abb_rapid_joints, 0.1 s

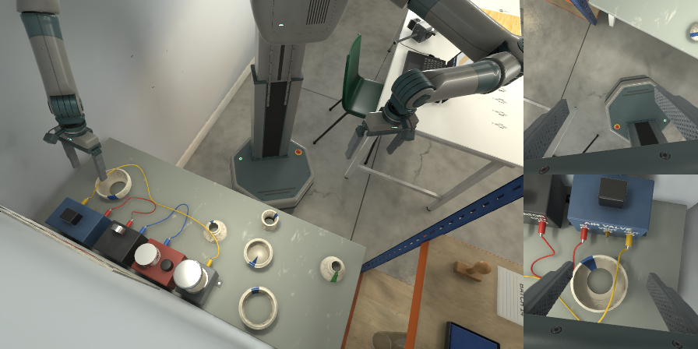R joints 17 98 -70 95 72 -22 51, 347 -766 185, 27 -18 -95, -55 -84 0, 110. L joints 74 41 -82 123 -101 95 -100, 493 168 337, 0 0 -100, 0 -100 0, 128. Torso joints 930. Base. Camera 913 -267 1034, -48 11 -87, 15 99 4
T_ROB_R: MoveAbsJ [16.6,98.3,-69.8,94.8,71.8,-21.6,50.5], vmax, fine, tool0;
T_ROB_R: g_MoveTo 109.6;
T_ROB_L: MoveAbsJ [74.2,41.0,-81.7,122.7,-101.2,94.5,-99.6], vmax, fine, tool0;
T_ROB_L: g_MoveTo 128.0;
Set_torso [929.7];
Set_base [0.0,0.0,0.0];

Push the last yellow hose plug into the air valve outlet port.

Stop;
